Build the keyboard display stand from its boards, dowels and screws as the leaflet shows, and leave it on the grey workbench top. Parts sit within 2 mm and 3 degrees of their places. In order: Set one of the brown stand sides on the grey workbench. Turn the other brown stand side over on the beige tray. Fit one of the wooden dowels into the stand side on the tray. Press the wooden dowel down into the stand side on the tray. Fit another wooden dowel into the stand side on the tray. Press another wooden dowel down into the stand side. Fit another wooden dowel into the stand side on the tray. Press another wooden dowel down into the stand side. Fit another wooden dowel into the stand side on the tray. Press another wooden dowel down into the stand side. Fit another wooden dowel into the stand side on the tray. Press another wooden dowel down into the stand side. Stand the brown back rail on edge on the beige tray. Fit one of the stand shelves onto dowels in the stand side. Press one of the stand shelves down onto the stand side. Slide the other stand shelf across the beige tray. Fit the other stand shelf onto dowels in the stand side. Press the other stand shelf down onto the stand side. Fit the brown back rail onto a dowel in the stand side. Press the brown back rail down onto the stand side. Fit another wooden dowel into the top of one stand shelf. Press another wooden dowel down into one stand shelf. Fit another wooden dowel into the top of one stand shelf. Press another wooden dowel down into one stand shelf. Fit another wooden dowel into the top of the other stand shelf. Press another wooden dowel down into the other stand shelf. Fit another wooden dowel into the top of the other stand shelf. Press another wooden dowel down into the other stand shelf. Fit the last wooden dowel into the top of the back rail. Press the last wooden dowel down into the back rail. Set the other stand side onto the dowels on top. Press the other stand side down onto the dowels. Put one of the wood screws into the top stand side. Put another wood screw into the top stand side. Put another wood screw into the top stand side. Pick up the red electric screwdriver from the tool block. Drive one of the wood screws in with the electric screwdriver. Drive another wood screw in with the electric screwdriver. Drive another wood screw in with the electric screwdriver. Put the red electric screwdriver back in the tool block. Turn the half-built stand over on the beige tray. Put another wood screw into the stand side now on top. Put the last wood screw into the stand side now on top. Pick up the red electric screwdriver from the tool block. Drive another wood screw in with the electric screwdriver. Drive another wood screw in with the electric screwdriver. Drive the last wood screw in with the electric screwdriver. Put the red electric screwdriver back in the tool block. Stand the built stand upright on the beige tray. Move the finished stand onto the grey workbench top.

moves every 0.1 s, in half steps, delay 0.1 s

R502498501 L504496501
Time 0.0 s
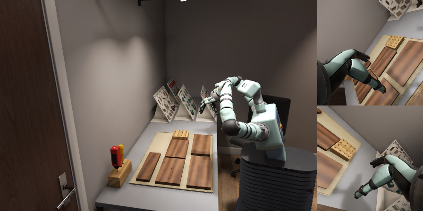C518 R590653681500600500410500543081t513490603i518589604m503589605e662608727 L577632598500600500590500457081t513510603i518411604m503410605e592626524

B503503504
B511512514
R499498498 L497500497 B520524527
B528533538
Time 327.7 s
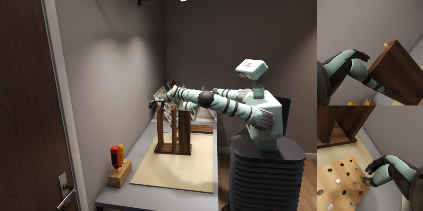C518 R527690672500600500400500494017t513525604i520554605m505554605e615629707 L492631616472595513587531460081t513510603i517411604m504410605e562590536

L501538496
L501528498
L502528499
R501500498501500498500 L502532501
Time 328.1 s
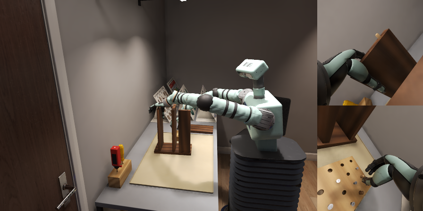C518 R527690672500600500400499494017t513525604i520554605m505554605e615629708 L492638616472595513587531461081t513510603i517411604m504410605e560594536

R499512498 L499534502
R497522497 L499534504
R498522501 L496534505
R499516502 L496536505
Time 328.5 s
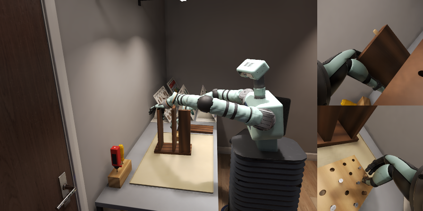C518 R527693672500600500400500494017t513525604i520554605m505554605e614631707 L492640616473595514587530461081t513510603i517411604m504410605e560596536

R500508500 L496536505
hold
R496500501
hold
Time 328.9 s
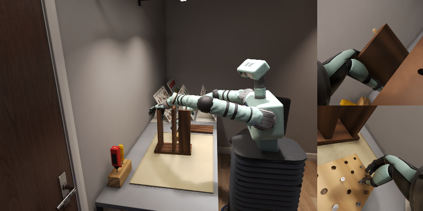C518 R527695672500600500400500494017t513525604i520554605m505554605e614632706 L492641616473595514587530461081t513510603i517411604m504410605e560597536

Rt500503500i500497500m500497500
Rt500505500i500495500m500495500
Ri500495500m500495500
Rt499505500i500495500m500495500
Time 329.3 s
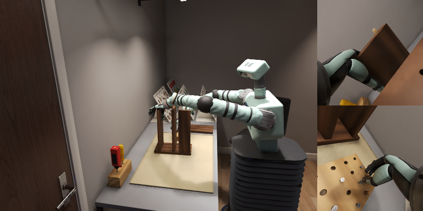C518 R527695672500600500400500494010t513528605i520551606m505551605e613632706 L492641616473595514587530461081t513510603i517411604m504410605e560597536

Rt500502499i500498499m500498499
Rt500507498i499496499m500497499
Rt500501500i500499500m500499500
Rt500504499i500498499m500498499
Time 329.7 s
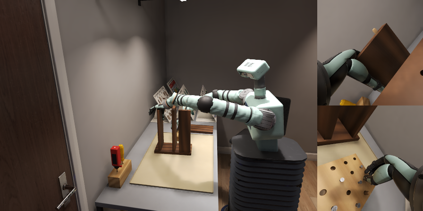C518 R527695672500600500400500494002t513532604i520547605m505547605e613632706 L492641616473595514587530460081t513510603i517411604m504410605e560597536

Rt500504499i500497499m500497499
Rt501505498
hold
L498530501
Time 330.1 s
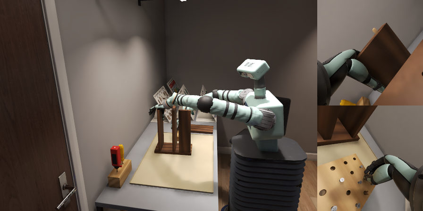C518 R527695672500600500400500494000t513533604i520546605m505546605e613632706 L492641616473595514587530460081t513510603i517411604m504410605e560597537

Rt500504499
R498500501
R496502501
hold
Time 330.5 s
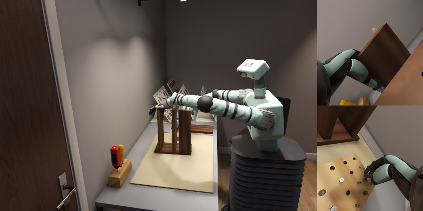C518 R527695672500600500400500494000t513534604i520546605m505546605e613632706 L492641616473595514587530460081t513510603i517411604m504410605e560597537

hold
hold
R498496499 L500512500
R498492499 L502492499
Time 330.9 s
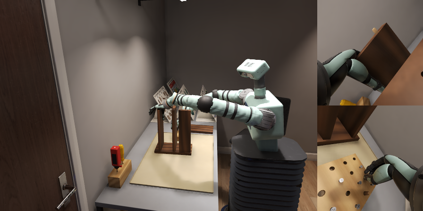C518 R526695672500600500400500494000t513534604i520546605m505546605e613632706 L492641616474596513587530460081t513510603i517411604m504410605e560596536

R498482499 L501466498
R501472498 L503436497
R505464497 L507420496e513464506
R505464497 L507418496
